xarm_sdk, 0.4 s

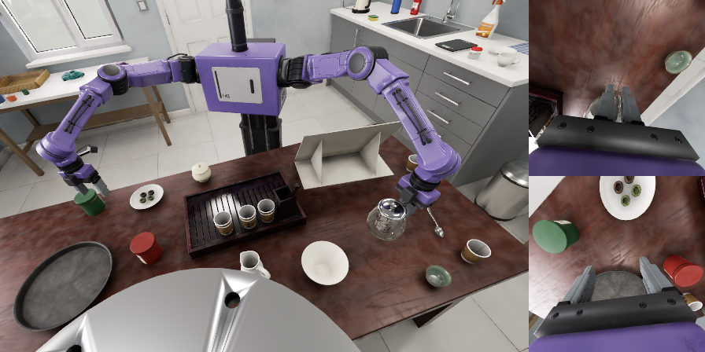R 616 -424 205, 0 0 -100, -12 99 0, 78. L 489 629 186, 11 -14 -98, 74 67 -1, 15. Base. Camera 1025 382 834, -67 -23 -70, -25 96 -8
right.set_servo_cartesian([616.0, -423.8, 204.6, -180.0, -0.2, -172.9])
right.set_gripper_position(707)
left.set_servo_cartesian([489.2, 629.0, 185.7, -179.4, 10.0, 132.5])
left.set_gripper_position(132)
base.move(0.0, 0.0, 0.0)

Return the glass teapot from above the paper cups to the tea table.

right.set_servo_cartesian([615.9, -424.6, 204.3, -180.0, 0.0, -173.0])
left.set_servo_cartesian([478.9, 633.9, 101.7, -179.5, 10.3, 134.4])
left.set_gripper_position(4)
